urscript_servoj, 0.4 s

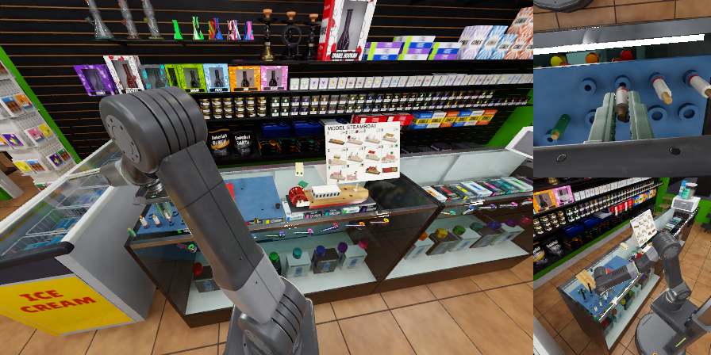R joints -62 34 79 0 67 49, 357 419 72, 0 -1 -100, -22 97 -1, 13. Torso joints 480. Head 4 36. Camera -82 8 579, 81 6 -59, 7 -100 0
servoj([-1.0808, 0.5973, 1.3861, -0.0005, 1.1671, 0.8547])
rq_move(226)
set_torso([0.480])
set_head([0.0691, 0.6281])

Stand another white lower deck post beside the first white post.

servoj([-1.0653, 0.5552, 1.3848, 0.0043, 1.2048, 0.8288])
rq_move(240)
set_head([0.0710, 0.6283])
